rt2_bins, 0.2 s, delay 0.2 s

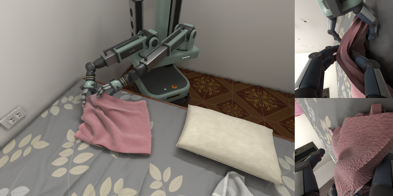R 357 -698 62, 80 -26 -53, -37 48 -80, 96, tips 0 -56 146, 12 56 146, -12 57 147. L 370 -624 114, 16 -95 -27, -5 27 -96, 13, tips 0 16 146, 12 -15 147, -12 -14 146. Camera 1068 -612 775, -63 28 -73, 39 92 1

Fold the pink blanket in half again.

0 125 125 126 118 131 133 84 128 132 128 128 125 128 128 124 128 128 128 128 128 128 128 234 128 128 128 128 128 128 128 128 128
